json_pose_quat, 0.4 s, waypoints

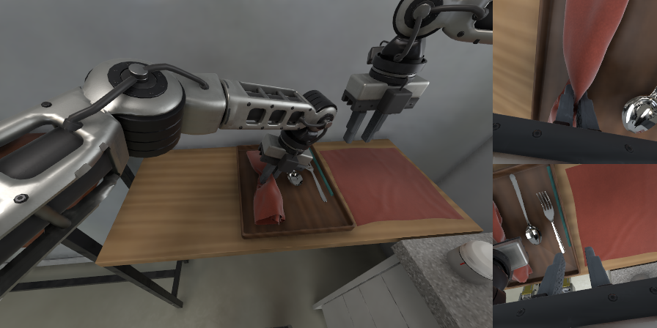R 418 -274 163, 1 -1 -100, -1 -100 1, 30. L 428 -87 28, 1 38 -93, -1 -93 -38, 6. Base. Head -5 45. Camera 121 -7 396, 71 -6 -71, -9 -100 0
{"right": {"position": [0.418, -0.274, 0.163], "rotation": [0.003, 1.000, -0.005, 0.003], "gripper": 0.030}, "left": {"position": [0.428, -0.087, 0.028], "rotation": [0.191, -0.982, 0.007, -0.002], "gripper": 0.006}, "base": [0.000, 0.000, 0.000], "head": [-0.088, 0.785]}

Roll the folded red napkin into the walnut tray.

{"right": {"position": [0.419, -0.274, 0.163], "rotation": [0.003, 1.000, -0.012, 0.001]}, "left": {"position": [0.428, -0.089, 0.026], "rotation": [0.212, -0.977, 0.005, -0.001]}}
